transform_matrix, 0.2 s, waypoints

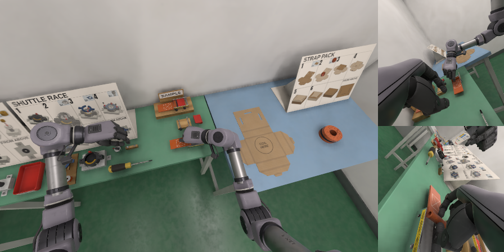R 508 -62 30, 41 10 -91, 19 96 19, 3, tips 15 32 109, 22 56 109, 5 44 66, -12 41 59, -28 39 53. L 479 202 184, -3 -39 -92, -18 91 -37, 4, tips 15 -33 125, 22 -60 125, 5 -43 74, -11 -40 66, -27 -38 60. Base. Head -11 63. Camera 222 -12 741, 45 -9 -89, -19 -98 0
right matrix: -0.891 0.190 0.412 0.508 0.251 0.963 0.100 -0.062 -0.377 0.193 -0.906 0.030; gripper: 0.003; thumb: 0.015 0.032 0.109; index: 0.022 0.056 0.109; middle: 0.005 0.044 0.066; ring: -0.012 0.041 0.059; little: -0.028 0.039 0.053
left matrix: -0.983 -0.182 -0.028 0.479 -0.157 0.909 -0.386 0.202 0.096 -0.375 -0.922 0.184; gripper: 0.004; thumb: 0.015 -0.033 0.125; index: 0.022 -0.060 0.125; middle: 0.005 -0.043 0.074; ring: -0.011 -0.040 0.066; little: -0.027 -0.038 0.060
base: 0.000 0.000 0.000
head: -0.189 1.099

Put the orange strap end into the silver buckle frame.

right matrix: -0.892 0.189 0.411 0.508 0.251 0.963 0.100 -0.062 -0.377 0.192 -0.906 0.019; gripper: 0.000; thumb: 0.016 0.035 0.108; index: 0.022 0.053 0.107; middle: 0.005 0.044 0.067; little: -0.028 0.040 0.052
left index: 0.021 -0.060 0.125; middle: 0.005 -0.043 0.075
